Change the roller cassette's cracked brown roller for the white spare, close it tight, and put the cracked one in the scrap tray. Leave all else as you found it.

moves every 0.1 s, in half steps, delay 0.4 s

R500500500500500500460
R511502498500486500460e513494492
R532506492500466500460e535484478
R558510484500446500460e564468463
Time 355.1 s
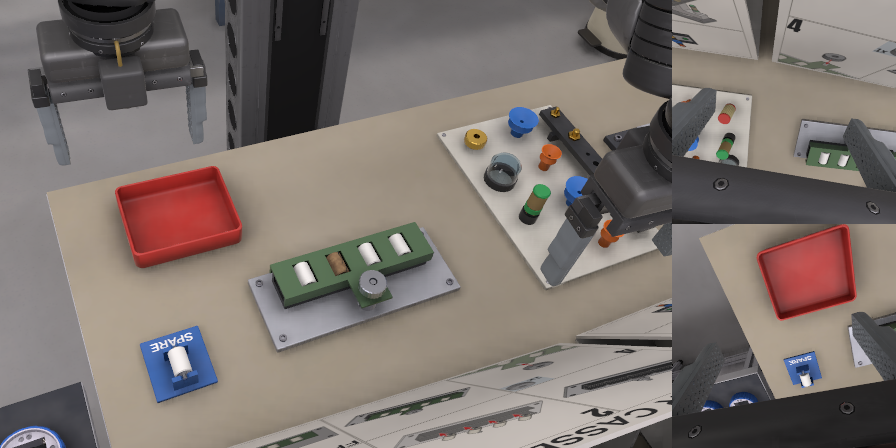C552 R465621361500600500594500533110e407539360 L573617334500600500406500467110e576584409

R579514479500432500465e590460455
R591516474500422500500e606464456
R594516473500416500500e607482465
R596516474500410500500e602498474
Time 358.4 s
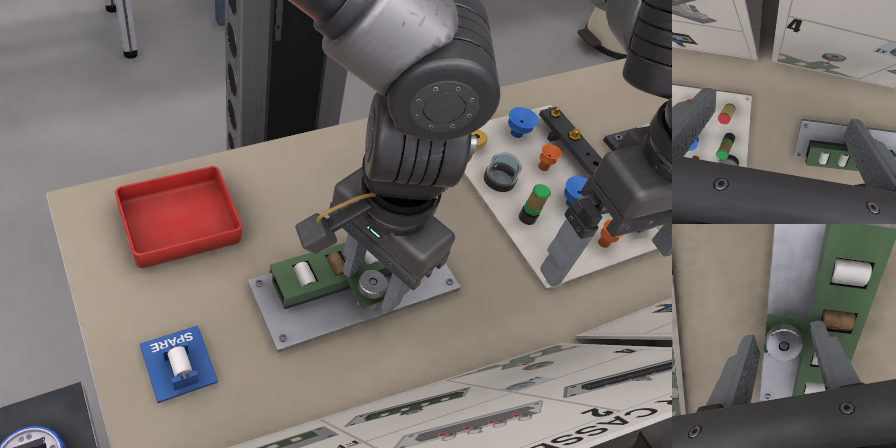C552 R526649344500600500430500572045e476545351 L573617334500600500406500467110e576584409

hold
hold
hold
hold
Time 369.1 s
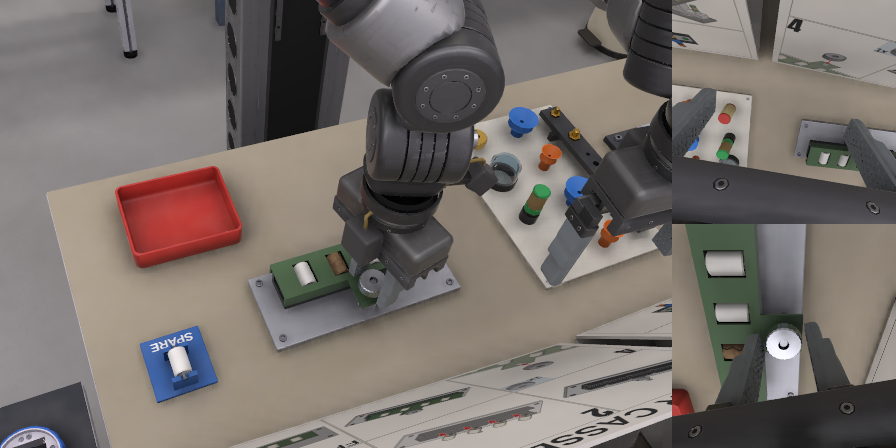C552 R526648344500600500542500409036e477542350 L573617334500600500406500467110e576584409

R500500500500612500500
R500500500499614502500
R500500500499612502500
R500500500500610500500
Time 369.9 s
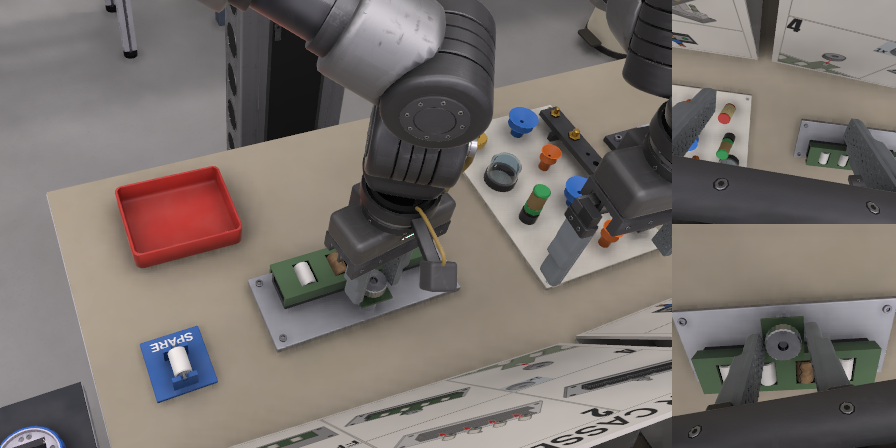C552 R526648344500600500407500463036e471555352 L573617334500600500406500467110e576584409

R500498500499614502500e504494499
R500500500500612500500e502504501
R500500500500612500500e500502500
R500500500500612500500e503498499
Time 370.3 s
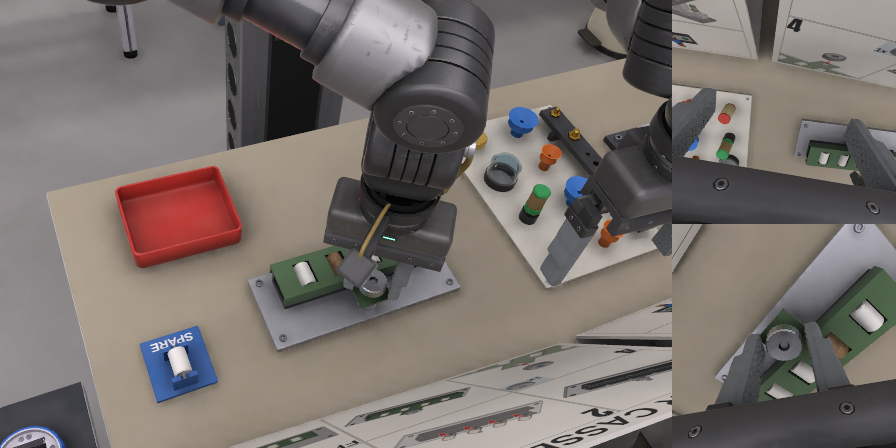C552 R526648344500600500414500551036e471555352 L573617334500600500406500467110e576584409

R500500500500614500500e500498500
R500500500500612500500e504496499
R499500502500612500500
R499500502500612500500e500502500
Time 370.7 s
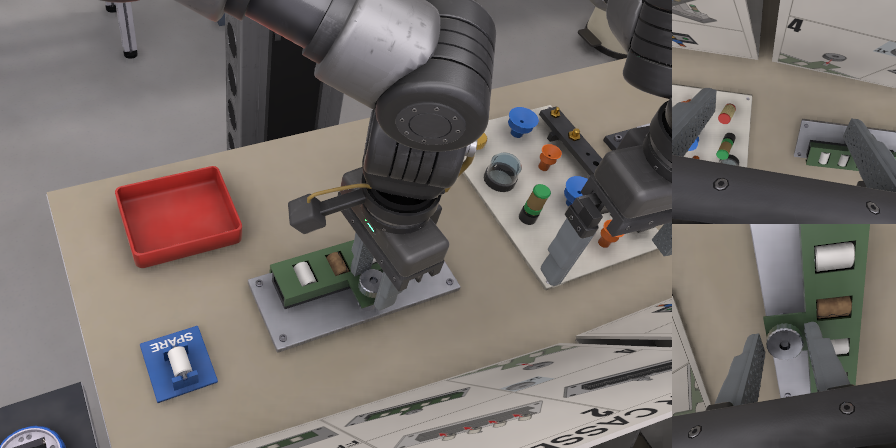C552 R526649344500600500469500595036e471555352 L573617334500600500406500467110e576585409

R499500502500612500500
R501498498500614500500e497510503
R500500500501606498500
R500500500500568500500
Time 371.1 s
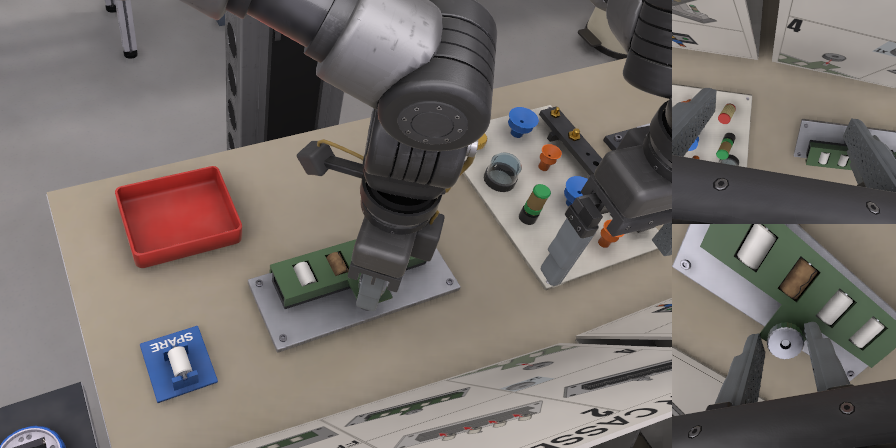C552 R526649344500600500547500588036e471556352 L573617334500600500406500467110e576584409

R499500502500526500500
hold
R500500500500500500464
hold
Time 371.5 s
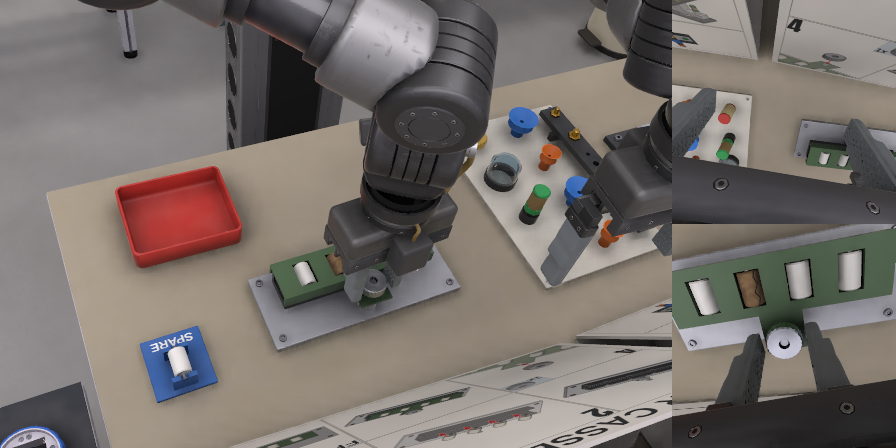C552 R526649344500600500595500531036e470558353 L573617334500600500406500467110e576584409

hold
hold
hold
hold
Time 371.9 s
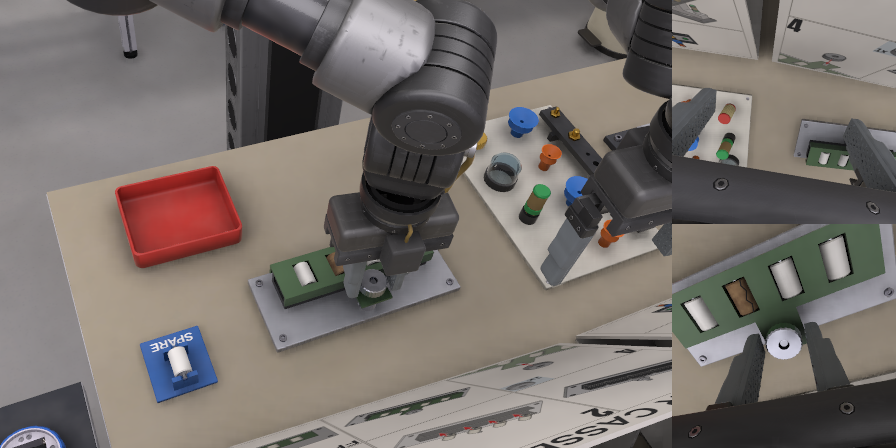C552 R526649344500600500597500526029e470559353 L573617334500600500406500467110e576584409

R500500500500454500500
R500500500500408500500
R500500500500390500500e507472492
R500500500500388500500
R500500500500388500500
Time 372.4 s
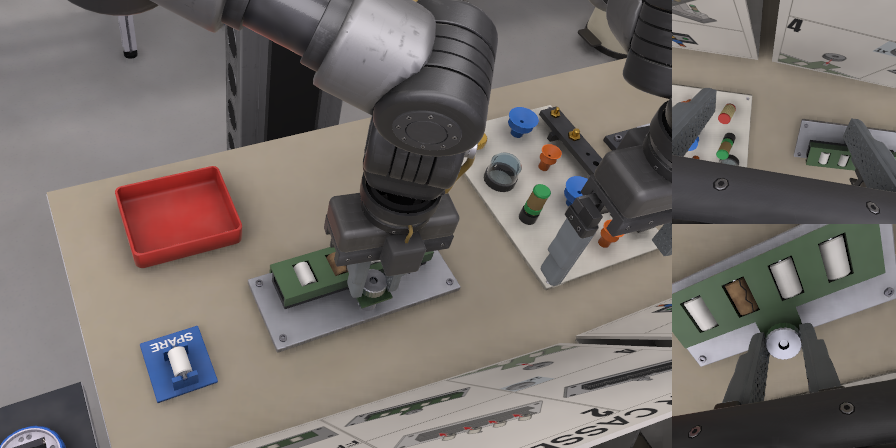C552 R526649344500600500593500537028e471558353 L573617334500600500406500467110e576584409

R498500499500388500500
R498500499500388500500e510472495
R498500499500388500500
R498500499500388500500
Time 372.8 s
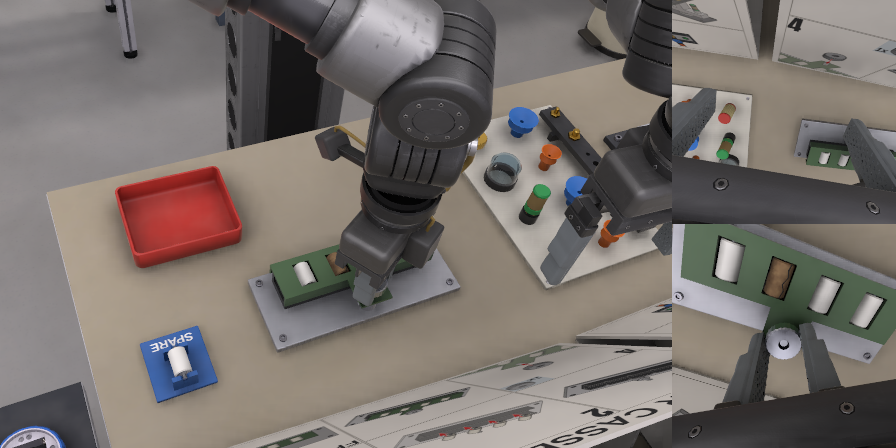C552 R526648344500600500538500593028e472553352 L573617334500600500406500467110e576585409

R498500499500388500500e514470496
R499500497500386500500
R499500497500386500500
R499500497498388499500e520470498
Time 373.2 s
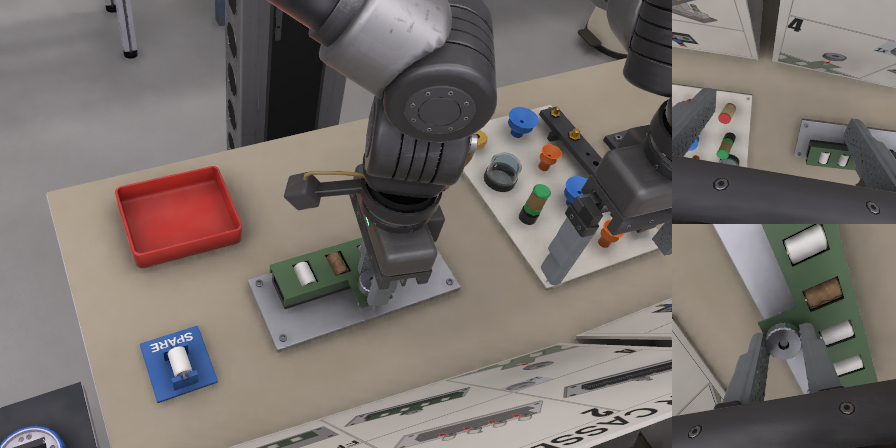C552 R526648344500600500458500591028e474547351 L573617334500600500406500467110e576584409

R501500498498386499500
R501500498498386499500e513482500
R501500498498388499500e500498500
R501498498498388499500
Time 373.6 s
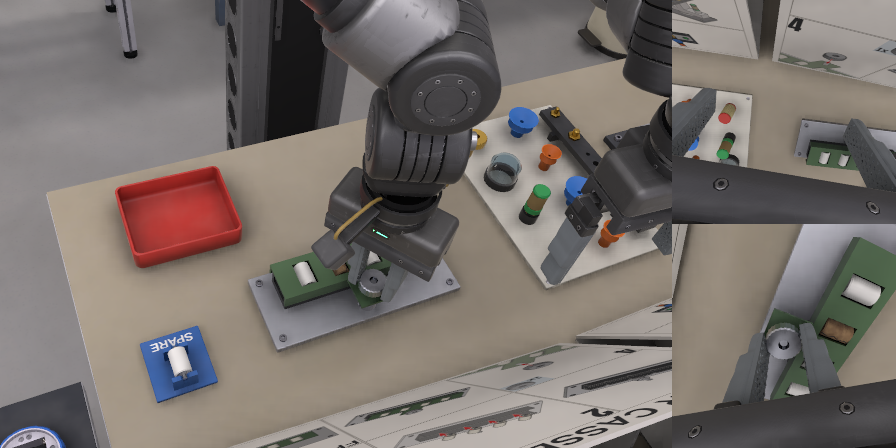C552 R526648344500600500406500533028e478541350 L573617334500600500406500467110e576585409

R501498498498386499500e500494500
R501498498500386500500e494502500
R501498498500388500500e498506499
R501498498500386500500e496500501
